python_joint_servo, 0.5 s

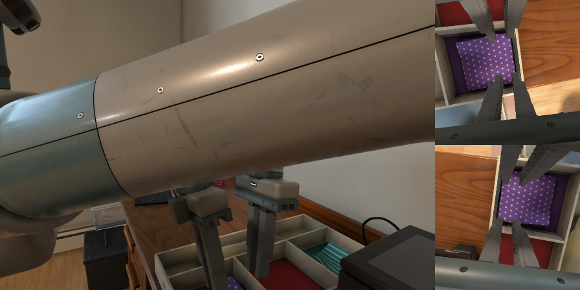R joints 118 49 -118 127 -73 83 75, 442 -274 121, -15 -11 -98, 7 99 -12, 17. L joints 103 -17 -93 106 87 -76 121, 357 -268 120, 15 -19 -97, -7 -98 18, 18. Torso joints 580. Base. Camera 158 -584 423, 52 84 -18, 85 -52 2
right.servo_j([2.054, 0.853, -2.062, 2.217, -1.282, 1.451, 1.316])
right.gripper.move(0.017)
left.servo_j([1.795, -0.296, -1.621, 1.842, 1.513, -1.325, 2.112])
left.gripper.move(0.018)
torso.move(0.580)
base.move(0.000, 0.000, 0.000)

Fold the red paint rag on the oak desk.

right.servo_j([2.097, 0.823, -2.024, 2.201, -1.201, 1.446, 1.318])
left.servo_j([1.844, -0.262, -1.571, 1.869, 1.595, -1.386, 2.093])
